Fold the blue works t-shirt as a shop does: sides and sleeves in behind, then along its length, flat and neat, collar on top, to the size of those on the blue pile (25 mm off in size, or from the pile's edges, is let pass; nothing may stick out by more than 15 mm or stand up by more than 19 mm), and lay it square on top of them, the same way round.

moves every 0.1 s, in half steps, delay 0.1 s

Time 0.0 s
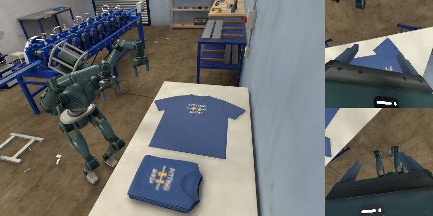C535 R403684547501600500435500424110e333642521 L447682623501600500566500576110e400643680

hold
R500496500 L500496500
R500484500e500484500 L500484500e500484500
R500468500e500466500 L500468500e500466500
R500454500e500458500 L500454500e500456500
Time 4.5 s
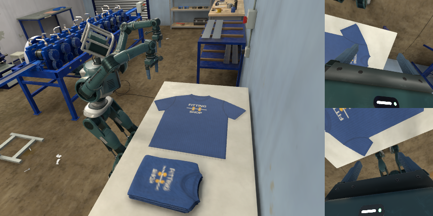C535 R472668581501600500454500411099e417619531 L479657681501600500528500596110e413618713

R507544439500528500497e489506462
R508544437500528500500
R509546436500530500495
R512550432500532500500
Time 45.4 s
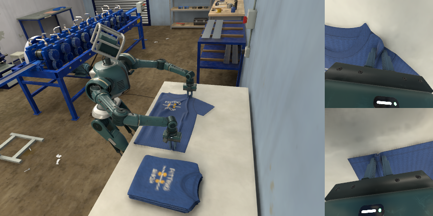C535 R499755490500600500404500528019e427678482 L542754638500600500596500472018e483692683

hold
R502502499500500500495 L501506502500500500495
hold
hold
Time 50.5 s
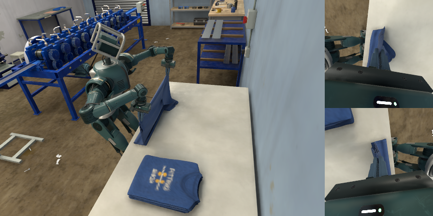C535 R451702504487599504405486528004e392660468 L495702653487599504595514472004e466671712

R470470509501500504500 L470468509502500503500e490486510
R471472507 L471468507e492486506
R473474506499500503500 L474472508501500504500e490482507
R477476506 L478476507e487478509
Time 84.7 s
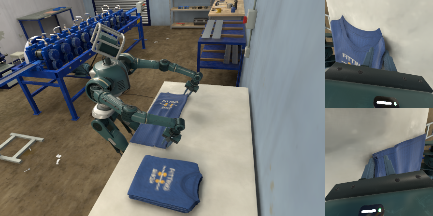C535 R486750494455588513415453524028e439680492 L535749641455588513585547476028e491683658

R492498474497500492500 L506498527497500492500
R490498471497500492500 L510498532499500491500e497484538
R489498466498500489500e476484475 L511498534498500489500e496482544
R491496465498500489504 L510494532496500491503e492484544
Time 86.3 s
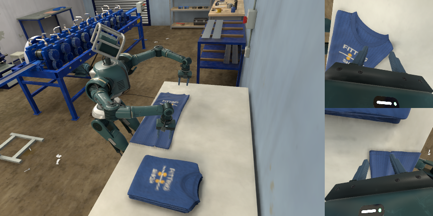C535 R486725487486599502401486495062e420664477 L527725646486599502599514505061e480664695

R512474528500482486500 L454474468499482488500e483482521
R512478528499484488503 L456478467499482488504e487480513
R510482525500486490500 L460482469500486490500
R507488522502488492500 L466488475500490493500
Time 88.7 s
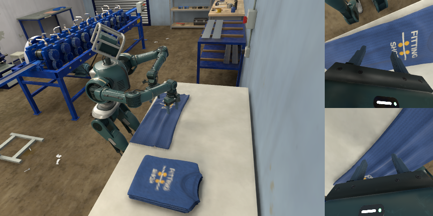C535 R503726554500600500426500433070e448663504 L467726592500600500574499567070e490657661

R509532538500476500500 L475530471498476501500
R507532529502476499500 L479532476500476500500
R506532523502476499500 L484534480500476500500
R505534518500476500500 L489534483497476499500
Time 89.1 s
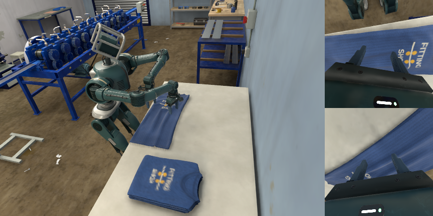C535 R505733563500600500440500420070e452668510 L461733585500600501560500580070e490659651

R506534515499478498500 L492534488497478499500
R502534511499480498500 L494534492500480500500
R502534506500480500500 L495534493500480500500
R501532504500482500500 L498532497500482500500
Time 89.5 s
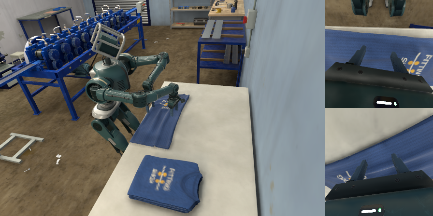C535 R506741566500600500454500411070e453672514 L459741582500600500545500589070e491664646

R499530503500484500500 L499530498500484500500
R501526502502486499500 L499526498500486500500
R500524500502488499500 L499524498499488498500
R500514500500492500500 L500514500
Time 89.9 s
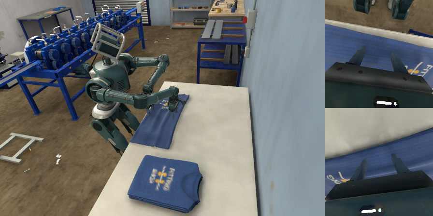C535 R506747567500600500466500406070e454675515 L459747582500600500533500594070e491668645

L500504500500498500500
hold
hold
hold
R500504500 L500502500
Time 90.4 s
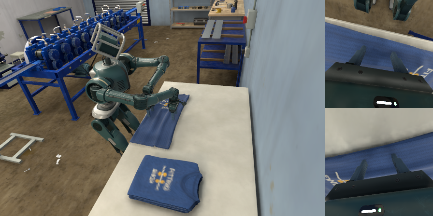C535 R506749567500600500470500405070e454676515 L459749581500600500530500595070e491669644

R500508500 L500506500
R497512499 L500510500
R497514499 L500512500
R498514501 L500512500e499500496
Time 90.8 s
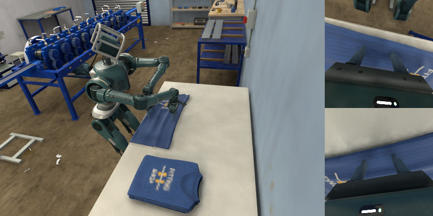C535 R506751567500600500470500405070e454677515 L459751581500600500530500595070e491670644

R498514501 L500512500
R498512501 L500510500
R498508501 L500510500
R500504500
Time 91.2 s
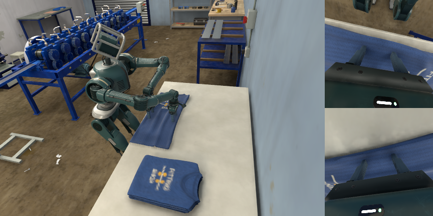C535 R505754567500600500470500405070e454679516 L459753581500600500530500595070e491671643

hold
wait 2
R500504500 L500504500
R500506500500500500490 L500506500500500500490
R500506500500500500490 L500506500500500500490
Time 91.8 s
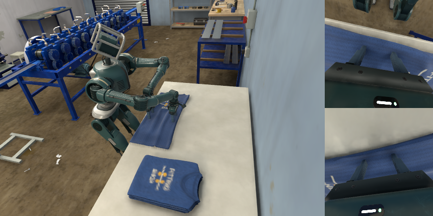C535 R505754567500600500470500405070e454679516 L459754581500600500530500595070e491671643

L501504502500500500494
R500506500500500500503 L501504502500500500503
hold
hold
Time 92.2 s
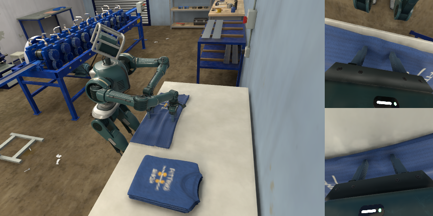C535 R505754567501600500470500405063e454679516 L459754581500600499530501595063e491671644

R499504498501500502490 L501506502503500501491
R499504498501500502490
R500506500500500500497 L501504502500500500496
R500506500498500501504 L501504502500500500503
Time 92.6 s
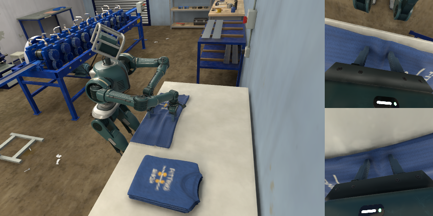C535 R505754567500600501470501405054e454679515 L459754581500600500530500595055e491671643

hold
R500504500500500500500
R500504500500500500490 L500506500500500500490
R500506500500500500490 L501504502500500500490
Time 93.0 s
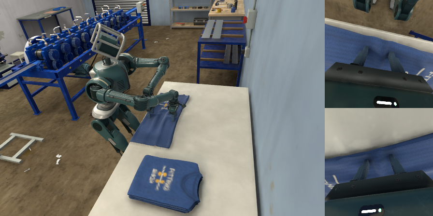C535 R505754567500600500470500405057e454679516 L459754581500600499530501595057e491671644

L501504502503500501496
R499504498500500500503 L501506502503500501503
L500504500500500500500
hold
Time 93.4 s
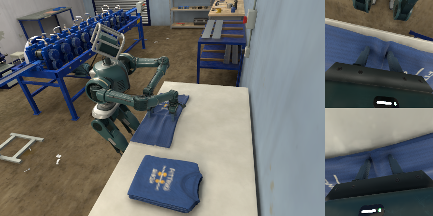C535 R505754567501600500470500405051e454679516 L459754581500600500530500595050e491671643

hold
R500506500500500500490 L501506502500500500490
R500506500500500500490 L501506502500500500490
hold
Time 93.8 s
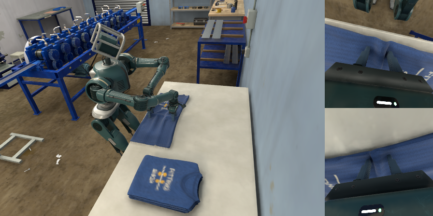C535 R505754567501600500470500405042e454679516 L459754581500600499530501595045e491671644

R500504500501500502503 L501504502503500501503
R500504500501500502496 L501504502503500501496
hold
L500506500500500500500
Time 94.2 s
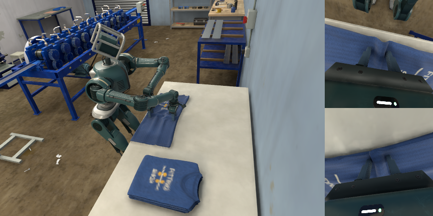C535 R505754567500600501470501405039e454679516 L459754581500600500530500595038e491671643

hold
hold
R499506498498500501490 L501504502500500500492
R499506498498500501490
R500504500500500500500
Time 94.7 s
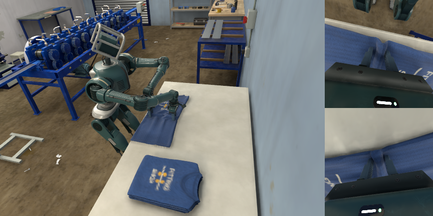C535 R505754567500600500470500405029e454679516 L459754581500600499531501595030e491671644

R500506500500500500503
R500506500500500500496 L500506500501500502493
hold
L501504502
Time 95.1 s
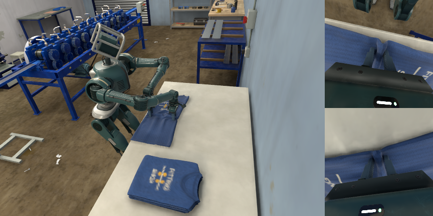C535 R505754567500600500470500405026e454679516 L459754581500600499531501595024e491672644

L501504502502500499500
R501504497500500500490 L501506502502500499493
R501504497500500500490
R500506500
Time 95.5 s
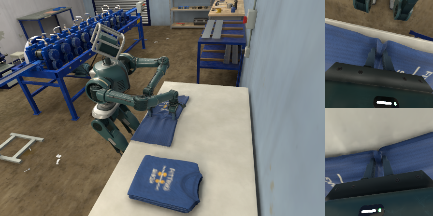C535 R505754567500600500470500405017e454679516 L459754581500600500531500595018e491671643

R500506500500500500503
R500504500500500500496 L501504502500500500492
hold
hold
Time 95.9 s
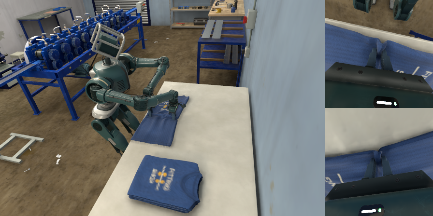C535 R505754567501600500470500405014e454679515 L459754581500600500531500595013e491671643

hold
R500506500501500502494 L501506502500500500494
L501506502500500500494
hold
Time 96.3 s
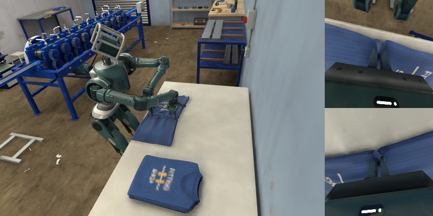C535 R505754567500600500470500405009e454679516 L459754581500600499531501595008e491671644

hold
L500504500
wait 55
R500502500 L500502500
R500492500e501484502 L500492500e501486497
R500476500e501468502 L500476500e501470497
R500458500e501458502 L500460500e500460500
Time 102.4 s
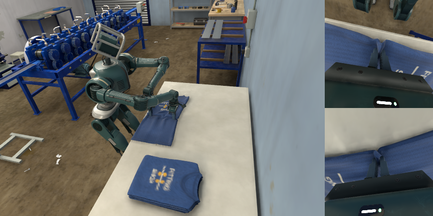C535 R505753567500600500470500405009e454678516 L459753581500600500531500595008e491670643

R500448500e500452500 L498448501e500454500
R502448499e500452500 L500448500e500452500
R502452499e500454500 L500452500e500454500
R500454500e500454500 L500454500e500456500
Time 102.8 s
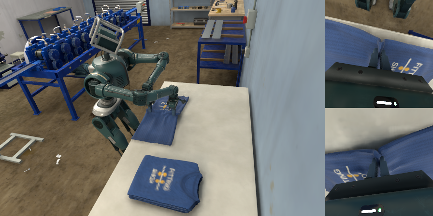C535 R505743567500600501470500405009e454668516 L459742582500600500531500595007e491660644

R500456500e500456500 L500456500e500456500
R500458500e500458500 L500458500e499458498
R500460500e501460502 L500462500e499460498
R500458500e500458500 L500460500e499460498
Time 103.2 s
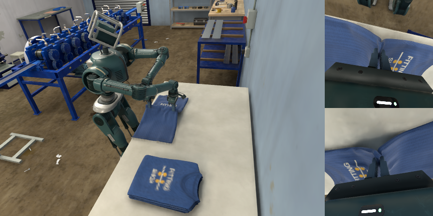C535 R505733567500600501470501405009e454658515 L459732582500600500531500595007e491650644

R500462500e501460502 L500462500e499460498
R500474500e499468503 L500472500e501468497
R500488500e498482501 L500486500e502486496
L500498500e501496497
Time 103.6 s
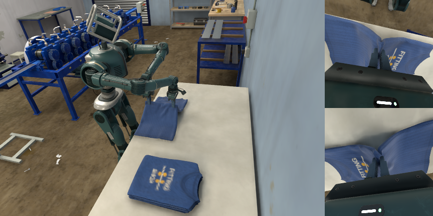C535 R505725567500600501470500405009e454650516 L459724581500600500531500595007e491642643

hold
hold
hold
hold
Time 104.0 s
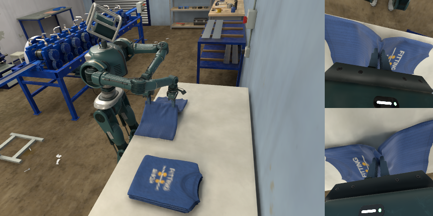C535 R505725567500600501470500405009e454649516 L459724581500600500531500595007e491642643

hold
hold
R500484500 L500484500
R502468499 L500468500
R502458499 L498458501
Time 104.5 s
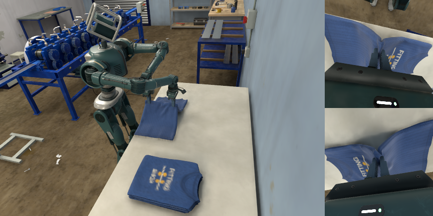C535 R505723567500600501470501405009e454649515 L459722581500600499531500595007e491641644

R502454499 L498454501
R504448499 L502450499
R504444499 L502446499
R504440499 L502440499
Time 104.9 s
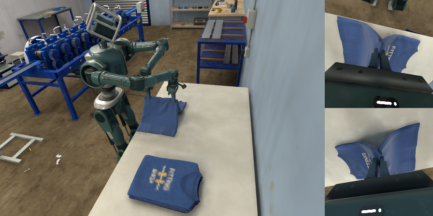C535 R506712567500600501470501405009e454643514 L459711581500600499531501595007e491635646

R505438497 L502436499
R508434497 L504436499501498502500e494460509
R509434499 L504436499
R509434499 L506434498
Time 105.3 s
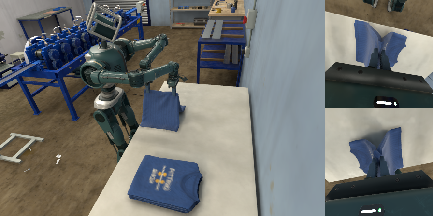C535 R507698566500600501470501405009e453637514 L460698581500600500530500595007e490628648

R508434497 L508434497
R509434496 L509434496
R511436498 L511436498
R512440497 L512440497
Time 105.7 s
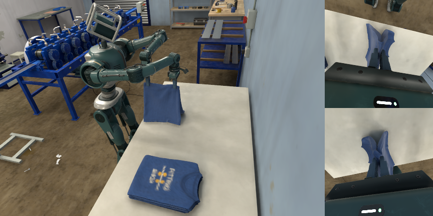C535 R509683566500600501470501405009e453630515 L461683581500600500530500595007e488620650

R511444498 L512444497
R509448496 L509448496
R511452498 L509452496
R511458498 L509458496e491476501
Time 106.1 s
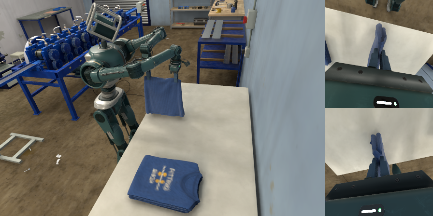C535 R512671565500600501470501405009e453624518 L464671580500600500530500595007e487615651

R508466497 L508466497
R503480498 L504480499
hold
hold
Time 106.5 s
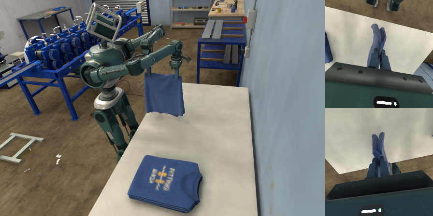C535 R513665565500600500470500405009e453621520 L465665580500600500530500595007e485612652

hold
hold
hold
hold
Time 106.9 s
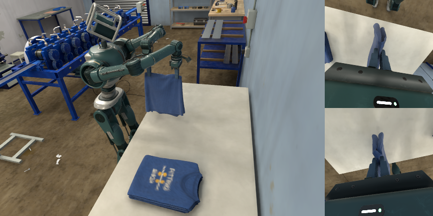C535 R513665565500600500470500405009e453621520 L465665580500600500530500595007e485612652

hold
hold
hold
hold
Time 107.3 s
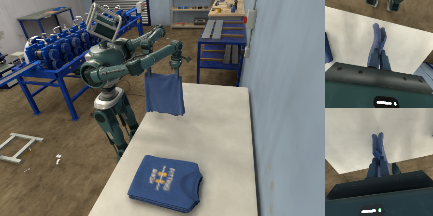C535 R513665565500600500470500405009e453621520 L465665580500600500530500595007e485612652

hold
hold
hold
hold
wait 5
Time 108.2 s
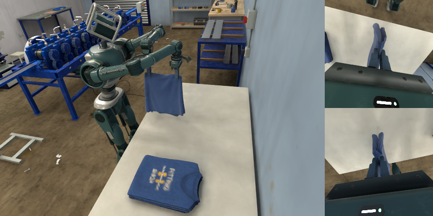C535 R513665565500600500470500405009e453621520 L465665580500600500530500595007e485612652

hold
R504490495500506500500 L506492505500506500500
R508482490500512500500 L514484510500512500500
R511480488500514500500 L520480511500514500500
R513480487500516500500 L522478511502516499500
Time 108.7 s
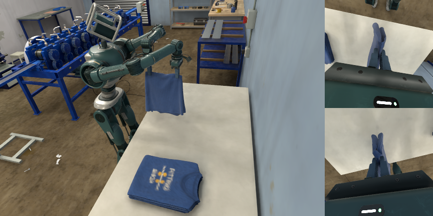C535 R514664564500600500465500406009e453620521 L467663581500600500534500594007e486612653

R512478485500518500500 L524478510502518499500
R510476483502518499500 L525478512503518501500
R510476483502520499500 L529478514503520501500
R512478482502522499500 L532476515502522499500
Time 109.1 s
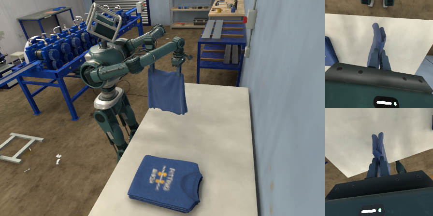C535 R516659560500600501454501411009e453618522 L472658583500600501546499589007e486612656

R512480482502522499500 L535478515503522498500
R512480482502524496500 L535480515503522498500
R511480480502524496500 L536480514503524498500
R513482479503524498500 L539482515505526497500
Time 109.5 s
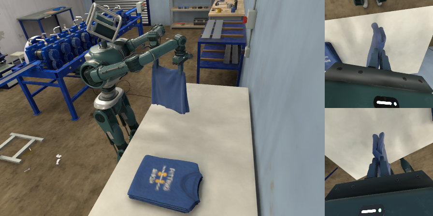C535 R519654556502600503439503421009e452617522 L479654586502600502561497580007e486612658

R511484480505526497500 L542484512504526495500e493484507
R509486482505528494500 L544488511504526495500e490476510
R509488482504528492500 L544488511505526494500e493486507
R509490482504528492500 L545490513507528493500e498496504
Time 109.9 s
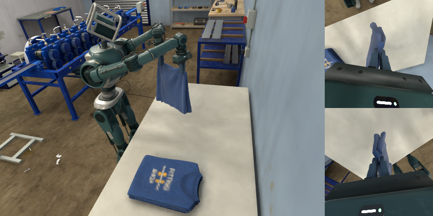C535 R521651552506600505425508434009e451615521 L489650589505600505575493566007e484609660

R509494484505526494500 L547494512506528491500e495490503
R507496486504526492500 L548496511506528491500e492484506
R507498486505528489500 L550498510505528489500e495490506
R505500487505528489500 L549500508505528489500
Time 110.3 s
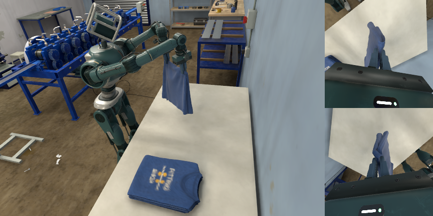C535 R523649548513599507414515452009e449615516 L499649592513599507587485548007e483607661

R504500488505528489500 L551498507505526489500
R505500489504528488500e485494474 L551500504504526488500
R506498491504528488500e483490478 L550500502503528486500
R504498492504526488500 L548500503503528486500
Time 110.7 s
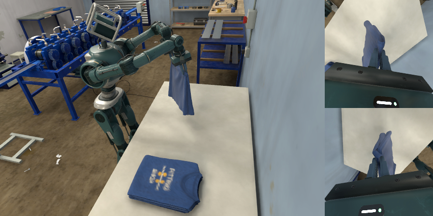C535 R525649546523597507407524472008e446614510 L510649593522597507593477529007e484608662

R504500492503526486500 L548500503503526486500
R504500495502526484500 L548500499502524484500
R504500495502524484500 L545500498502524484500
R504498495502524484500 L543500500502524484500
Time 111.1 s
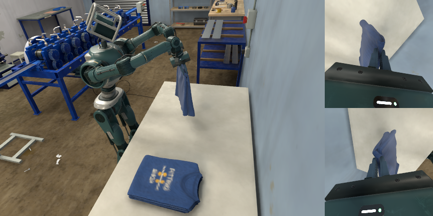C535 R526649544534594503406534491008e443613506 L521649594534594503594466509007e484610663

R503498498500524486500 L542500498500524486500
R502500499500522486500 L541500496500522486500
R503500501500520486500 L538498496497520485500
R504500499498520487500 L535498495497520485500
